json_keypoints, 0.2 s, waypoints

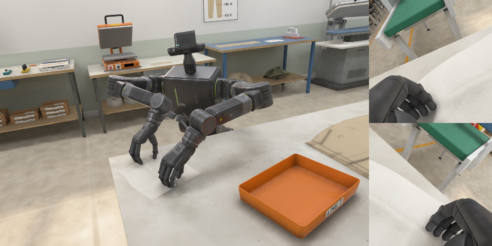R 614 36 870, 9 9 -99, 88 -48 4, 47, tips 15 16 125, 21 77 125, 4 78 125, -12 78 121, -28 80 109. L 696 188 869, -3 -12 -99, -88 48 -4, 36, tips 15 -22 124, 21 -73 125, 4 -73 125, -13 -75 121, -28 -77 109. Camera 1380 584 1407, -83 -41 -39, -42 91 -6
{"right": {"points": [602.9, 24.7, 988.7, 584.7, 51.9, 868.5, 643.2, 19.6, 870.9], "thumb": [15.2, 15.7, 124.5], "index": [21.1, 77.4, 125.1], "middle": [4.1, 77.7, 125.4], "ring": [-12.4, 78.2, 121.2], "little": [-27.7, 80.5, 109.2]}, "left": {"points": [699.1, 203.1, 988.1, 671.1, 202.0, 868.1, 720.5, 174.9, 870.0], "thumb": [15.4, -22.0, 124.3], "index": [21.3, -73.4, 125.5], "middle": [3.7, -73.4, 125.1], "ring": [-12.7, -74.5, 121.4], "little": [-28.0, -77.0, 109.3]}}

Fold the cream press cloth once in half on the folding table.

{"right": {"points": [603.2, 25.2, 983.4, 584.9, 52.3, 863.2, 643.5, 20.1, 865.7], "thumb": [15.2, 15.8, 124.5], "index": [21.1, 77.6, 125.1], "middle": [4.0, 77.6, 125.5], "ring": [-13.1, 77.6, 122.0], "little": [-27.5, 80.2, 109.1]}, "left": {"points": [699.5, 203.6, 982.6, 670.3, 203.1, 862.5, 722.2, 174.6, 864.6], "thumb": [15.5, -19.6, 124.6], "index": [21.3, -74.6, 125.4], "middle": [3.5, -74.0, 125.0], "ring": [-12.7, -74.3, 121.4], "little": [-27.9, -76.8, 109.3]}}
